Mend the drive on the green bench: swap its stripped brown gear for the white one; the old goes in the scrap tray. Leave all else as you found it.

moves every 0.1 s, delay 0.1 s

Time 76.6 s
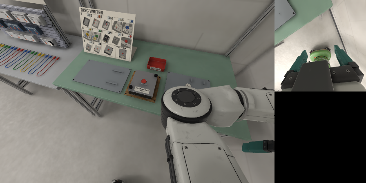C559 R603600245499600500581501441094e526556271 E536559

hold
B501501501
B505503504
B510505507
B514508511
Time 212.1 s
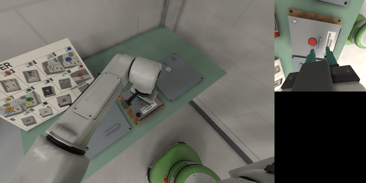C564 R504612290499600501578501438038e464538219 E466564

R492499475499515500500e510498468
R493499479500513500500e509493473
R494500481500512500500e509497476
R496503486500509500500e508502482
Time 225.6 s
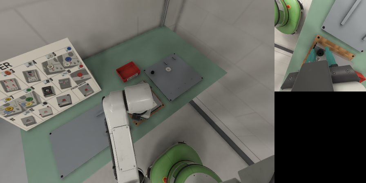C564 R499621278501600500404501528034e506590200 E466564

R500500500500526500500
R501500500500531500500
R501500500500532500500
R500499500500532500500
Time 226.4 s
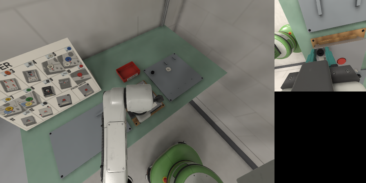C564 R499621278500600499451501587034e494578197 E466564

R501499500500532499500
R500500500500532500500
R500500500500532500500
R500500500500532500500
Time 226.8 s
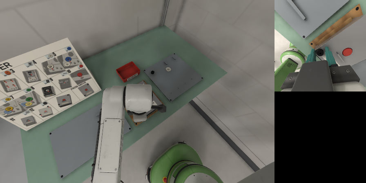C564 R499621278500600499496501600034e487570196 E466564

R500499500500532500500
R500499500500532500500
R500500500500531500500
R500500500500532500500
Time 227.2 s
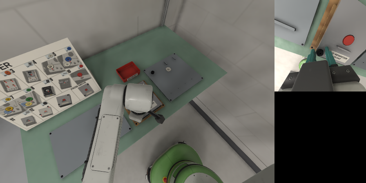C564 R500621278499600499541501591034e482562197 E466564

R500500499500532499500
R500499499500532499500
R500499500501532500500
R500500500501532500500
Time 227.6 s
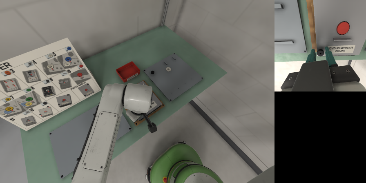C564 R500621278500600499578501563034e477555198 E466564

R500500500500532500500
R500499500500532500500
R501499500500532500500
R500500500500532500500
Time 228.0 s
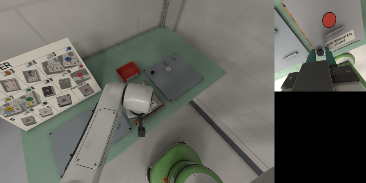C564 R500621277499600500598501522034e473548200 E466564

R500500501500532500500
R500500500500529500500
R500500500500500500500
hold
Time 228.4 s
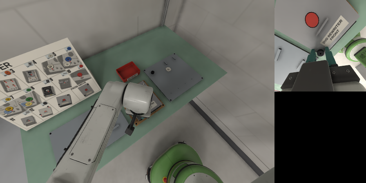C564 R500621277499600500597501477034e470541203 E466564

hold
hold
hold
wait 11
Re504508497
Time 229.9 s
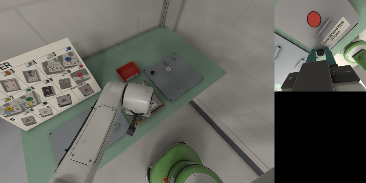C564 R500621277499600500599501487034e471543202 E466564

Re511522491
Re517533488
Re520537489
Re522537491
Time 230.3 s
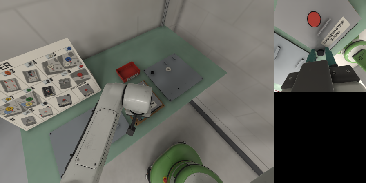C564 R500621277500600500599500487034e475550199 E466564

Re523537493
Re523536496
Re524535498
Re525533500
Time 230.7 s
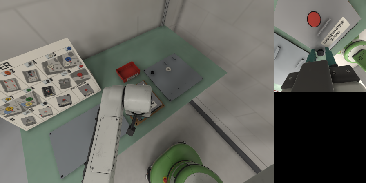C564 R500621277500600500599500487034e484566196 E466564

Re518522501
hold
hold
hold
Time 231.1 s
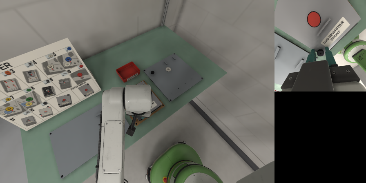C564 R500621277500600500599500487034e491575196 E466564

hold
R500500500500506500500
R500500500500515500500
R500500500500521500500
R501500500500516500500
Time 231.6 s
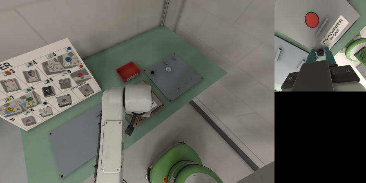C564 R500621277499600500597501477034e490573196 E466564

R501500500500508500500
hold
hold
hold
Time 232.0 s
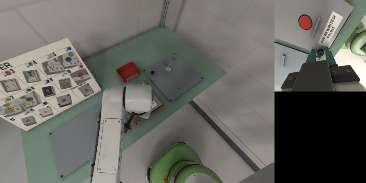C564 R500621277499600500593501463034e488570196 E466564

hold
hold
R501500500500500500496
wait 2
R500500500
hold
R500500500500500500496
hold
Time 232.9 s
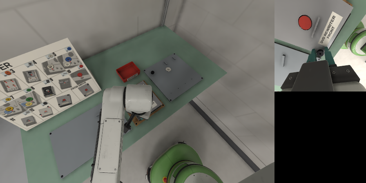C564 R500621277499600500593501463026e488570196 E466564

R500500500500500500496
hold
R500500499500500500496
hold
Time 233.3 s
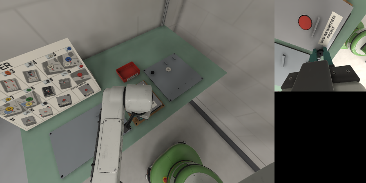C564 R500621277499600500593501463021e488570196 E466564

R500500499500500500496
R500500500
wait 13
R500499500500495500500
R500499500500480500500
R500499500500466500500
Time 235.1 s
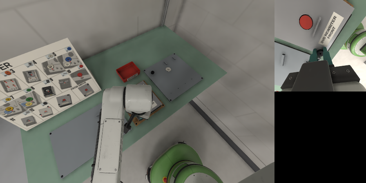C564 R500621277499600500595501468021e488571196 E466564

R500499500500459500500
R500499500500458500500
R500499500500459500500
R501499500500459500500
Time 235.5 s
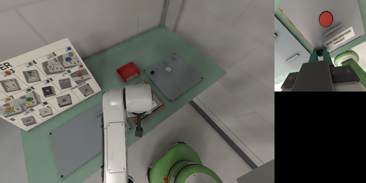C564 R500621278499600500597501525021e495580197 E466564

R500499500500459500500
R500499499500459500500
R500499499500458500500
R501499499500458500500
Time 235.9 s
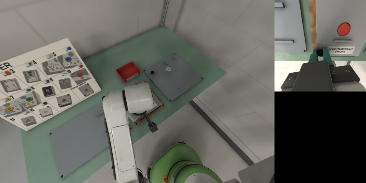C564 R499621278499600499566501575021e505589199 E466564

R500500500500459500500
R500500500500459500500
R500500499500459500500
R500500499500459500500
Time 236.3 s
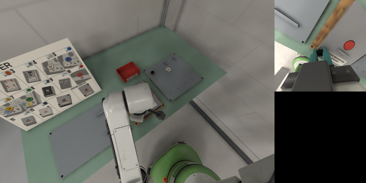C564 R499621278500600499512501599021e508593201 E466564

R500499499500459500500
R500499500500458500500
R500499500500458500500
R500499500500459500500
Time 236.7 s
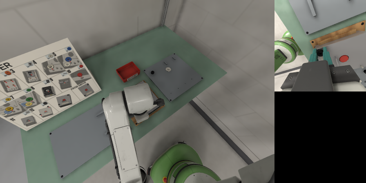C564 R499621278500600499454501589021e508592201 E466564

R500499499500459500500
R500499499500459500500
R500499499500463500500
R500499500500478500500
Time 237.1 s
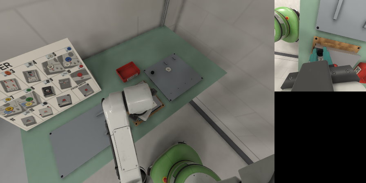C564 R499621277501600500412501548021e508592200 E466564

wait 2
R500500500500500500500
hold
R500499500e496497498
Re494494497
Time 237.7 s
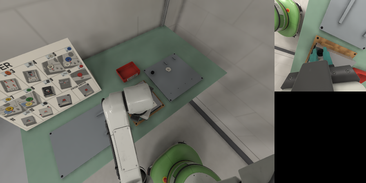C564 R499621277501600500407501537021e508592200 E466564

R500500500e500500500
Re501501500
hold
hold
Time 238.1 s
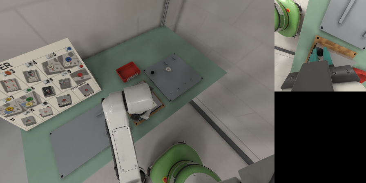C564 R499621277501600500407501537021e507592200 E466564

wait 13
R500500500500500500515
R500500500500500500513
hold
hold
hold
hold
hold
hold
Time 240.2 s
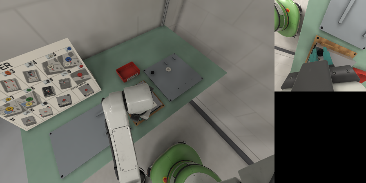C564 R499621277501600500407501537026e507591200 E466564

hold
hold
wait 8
R500499500e495496498
Re493494497
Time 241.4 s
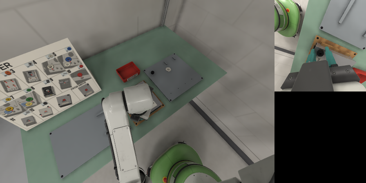C564 R499621277501600500407501537034e507591200 E466564

hold
Re495495498
hold
R501499500e495496498
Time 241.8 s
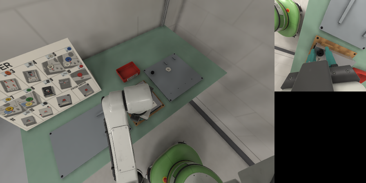C564 R498621277501600500407501537034e505589199 E466564

hold
hold
hold
R500500500500507500500
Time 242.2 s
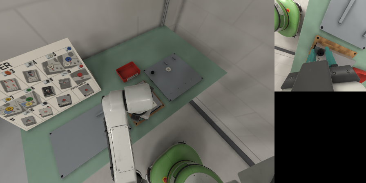C564 R499621277501600500407501537034e504588199 E466564

R500500500500519500500
R500500500500529500500
R500500500500532500500
R500500500500532500500
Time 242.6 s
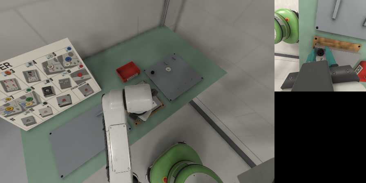C564 R499621278501600499422501562034e500584198 E466564

R500499500500532500500
R500499500500532500500
R500500500500532500500
R501500500500532500500
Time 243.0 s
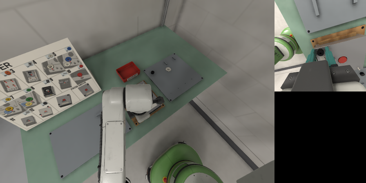C564 R499621278500600499458501591034e493577196 E466564

R501500500500532500500
R500499500500532500500
R500500500500532499500
R500500500500532499500
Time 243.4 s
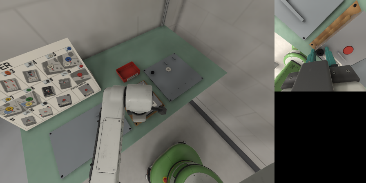C564 R499621278500600499504501600034e487569196 E466564

R500500500500532500500
R500499500500532500500
R500499500500531500500
R500499500500531500500
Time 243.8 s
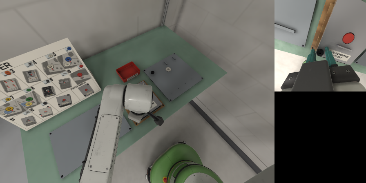C564 R499621278499600499548501588034e481561197 E466564

R500500500500532500500
R500500500500532500500
R500500500500532500500
R501499500500532500500
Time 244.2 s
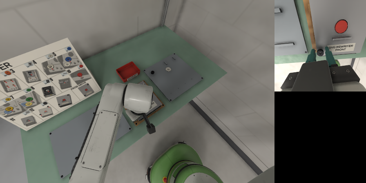C564 R500621278499600499582501557034e477554198 E466564

R501499500500532500500
R500500500500532500500
R500500499500532499500
R500500500500532499500
